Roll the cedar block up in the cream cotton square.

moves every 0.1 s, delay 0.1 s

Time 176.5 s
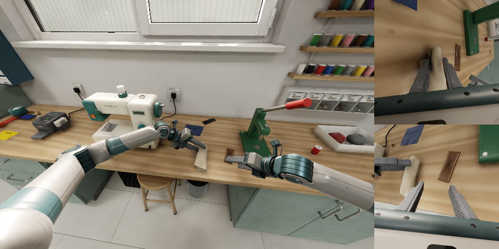C537 R556632348462570560584553491065e655592265 L522640377577563513564424493031e398601325

L484492501501500505500
L484490501501500511508
L488487500502500520500
L492484500503500527500
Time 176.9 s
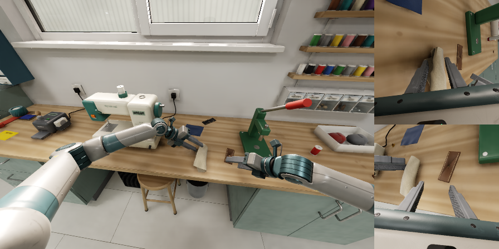C537 R556632348462570560584553491065e655592265 L517638378572568514569428493042e395597325

L496486500503500523500
hold
hold
hold
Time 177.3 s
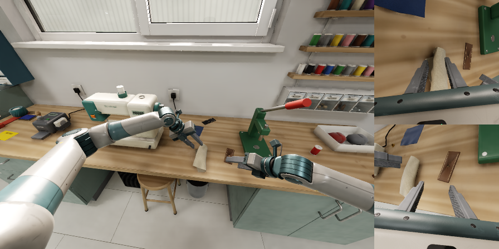C537 R556633348462570560584553491065e654592265 L515634378554583516584447491042e401586333

hold
L501497495506498503506
L502495490512497506516
L504494484520495510500
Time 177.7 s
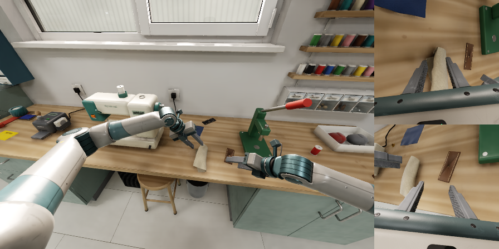C537 R556633348462570560584553491065e655592265 L516633377551583521586450490058e402585333

L505496481525493513511
L507497478530492514500
L507497478532491515510e541507512
L507498477532491515500
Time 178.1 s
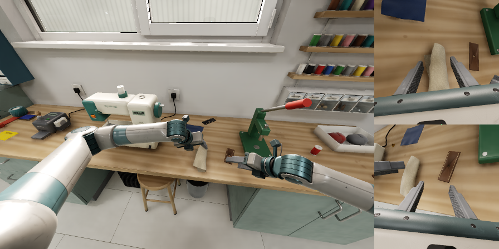C537 R556633348462570560584553491065e655592265 L517633371537580547593466484079e407585335

L506499477531491515509
L506501477529492514500
L505502478527493513504
L504502481522494510500
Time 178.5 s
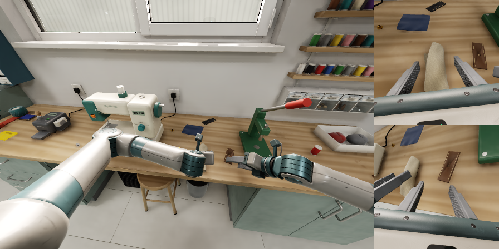C537 R556632348462570560584553491065e654592265 L520633363518563576598489486092e425590338

L502502486517495508500
L500501492
hold
L499500498
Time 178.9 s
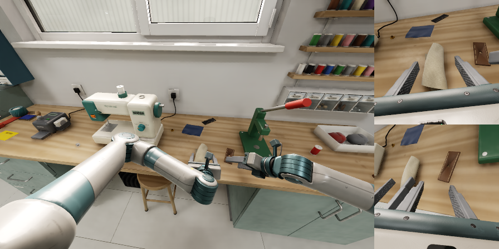C537 R556632348462570560584553491065e654592265 L521634359509549587599499489092e439595338

hold
hold
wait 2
L499498503496500500496e497492503
L499496507491500501489e493489504
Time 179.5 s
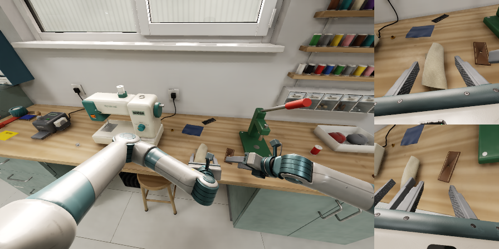C537 R556632348462570560584553491065e654592265 L521634359509549587599500490092e440596338

L499495513484500502500e488484506
L499495516479500503493e486482506
L499495518476500503500e486481506
L499496518474500502492e488481505
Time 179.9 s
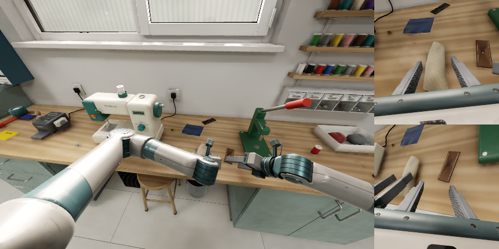C537 R556632348462570560584553491065e654592265 L521633363507565576599501490074e437591340

L498498518473500502500e490482505
L499499518473500502493
L499501517473500502500
L500501517474500502495
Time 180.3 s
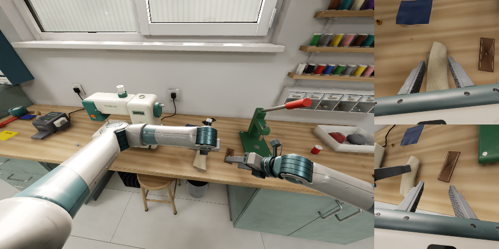C537 R556632348462570560584553491065e654592265 L521633370505585552600501490059e434585341

L500503514477500502500
L500505512481500501500
L499511509487500501500
L498517507493500500500
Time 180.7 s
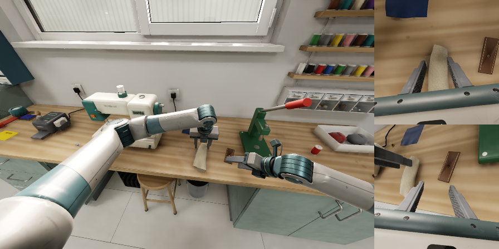C537 R556632348462570560584553491065e654592265 L521634375503596527600500490054e436582342

L498522504
L499522501
L499518500500500500500
L499511499500500500488
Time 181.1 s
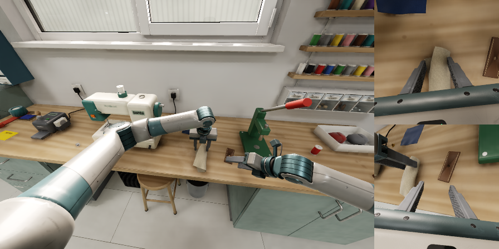C537 R556632348462570560584553491065e654592265 L521641377502597522600500490054e437585341

L500506499
hold
hold
hold
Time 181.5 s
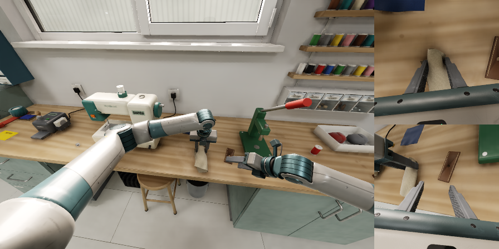C537 R556632348462570560584553491065e654592265 L521644377502597522600500490042e437587341

hold
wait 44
L499499499500500500490
L499499499500500500490
L499499499500500500490
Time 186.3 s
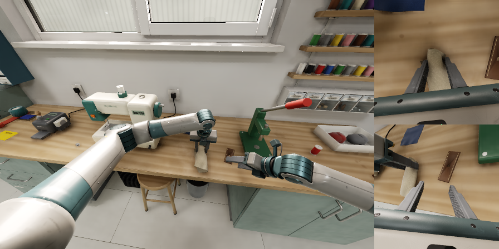C537 R556632348462570560584553491065e654592265 L521644377502597522600500490034e437587341

hold
hold
hold
R487499506497497503503 L500497499499500492500
R474499512493493506496 L500494499498500483500e467510494
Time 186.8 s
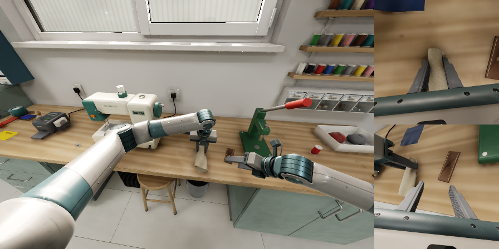C537 R556632348462570560584553491065e654592265 L521644377502597522600500490033e437587341

R459499521488490509500 L499491500497500473500e447519487
R450497525486487511500 L498488500497501465500e436527480
R446497527484486513497 L498488499496501461500
R447496526484486513496 L497488499496500460500
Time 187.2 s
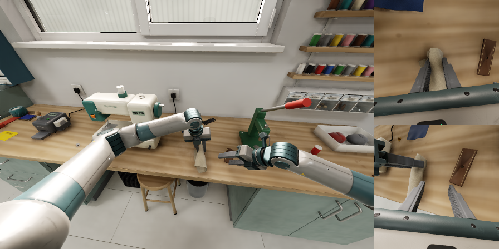C537 R545633354450573547580560493061e648592276 L521642377527594520596474490028e423592337

R453496523486488512500 L497489500496500463500
R460496519488490510500 L498491500497500469500
R474497511493493507500 L498494500499500480500
hold
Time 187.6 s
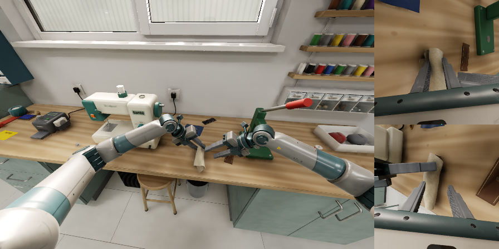C537 R529632363434571525572569493057e637594291 L521638377565575515576436492028e404605325

L500498499500500497500
R500498499500500500500
hold
hold
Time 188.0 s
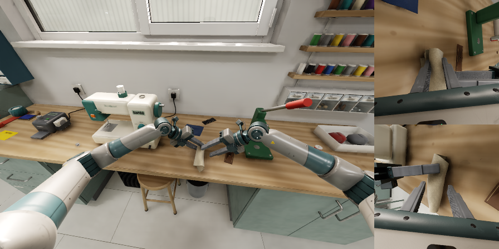C537 R525631364431570521570571493057e634594294 L520638377571569515570429492028e401607323

R491507502
R484515505
R481518506
R484516505500500500488
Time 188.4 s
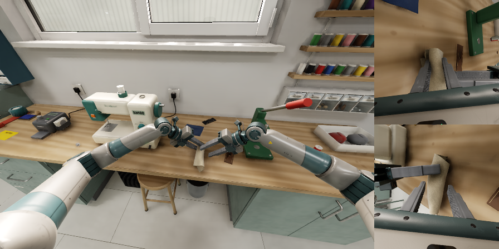C537 R523633365431570521570571493057e633596295 L520638377571569515570429492028e401607323

R489509502
R494503501
R497499500
hold
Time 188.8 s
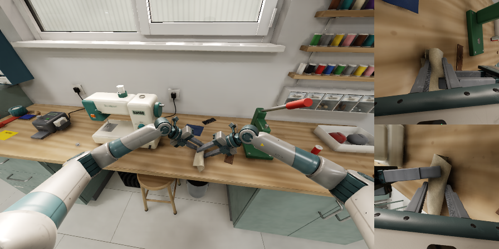C537 R519638367431570521570571493045e629598297 L521638377571569515570429492028e402607323

R499499499
R499499499500500500490
R500499499500500500490
R500499499500500500490
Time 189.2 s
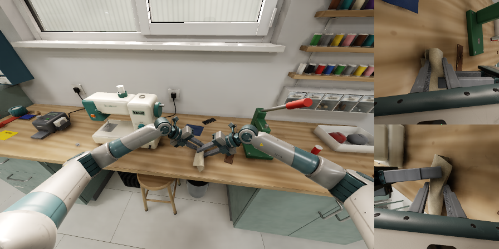C537 R518638367431570521570571493035e629598297 L521638377571569515570429492028e402607323

R500499499501500500490
R500499499501500499490
hold
hold
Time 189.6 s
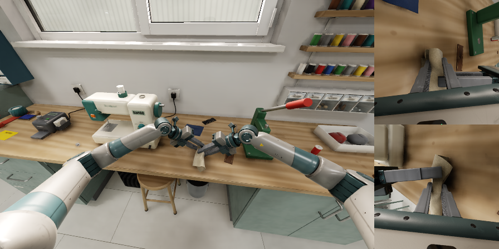C537 R518638367432570521570571493023e629598297 L521638377571569515570429492028e402607323

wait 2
R500499499500501500505
hold
R501499498
R501499498500500500500
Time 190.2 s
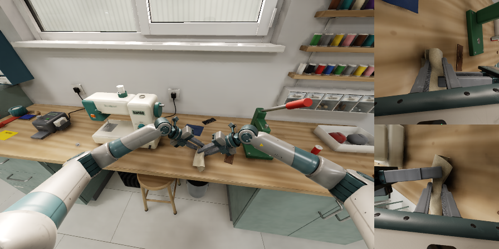C537 R518637367432570522570571493023e629598297 L521638377571569515570429492028e402607323

hold
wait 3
L499499500500500500518
hold
hold
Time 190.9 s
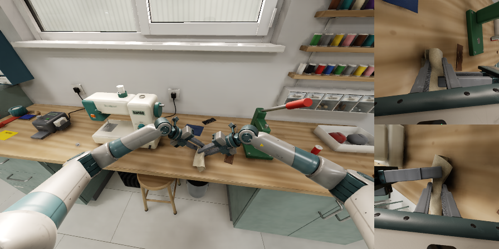C537 R519637366432570521570571493023e629598297 L521638377571569515570429492030e402607323

hold
L495494498501499500500
L487486497
L478478494503497501500
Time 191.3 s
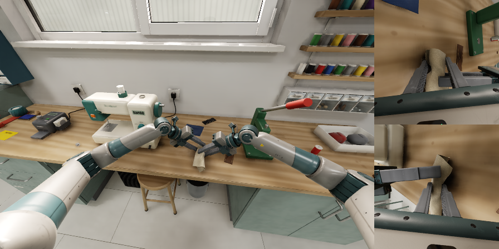C537 R519638366432570521570571493023e629598297 L520637377571569516570429493046e401607323

L471475489506495503505
R499500499499500496500 L468477483508493506508
R500501499498500489500 L466484479509493507500
R501502499498500479500 L467491477509493507506
